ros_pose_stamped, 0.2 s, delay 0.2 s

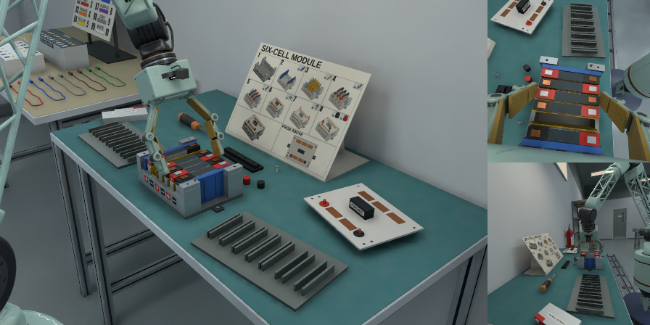R 286 -567 90, -51 -2 -86, -3 100 0, 147. Camera -680 3 668, 71 -53 -46, -60 -80 0
pose: {position: {x: 0.2862, y: -0.5666, z: 0.0900}, orientation: {x: 0.016, y: -0.965, z: 0.005, w: 0.263}}
gripper: {position: 0.1473}

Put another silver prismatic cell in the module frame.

pose: {position: {x: 0.2862, y: -0.5666, z: 0.0900}, orientation: {x: 0.016, y: -0.965, z: 0.004, w: 0.262}}
gripper: {position: 0.1626}
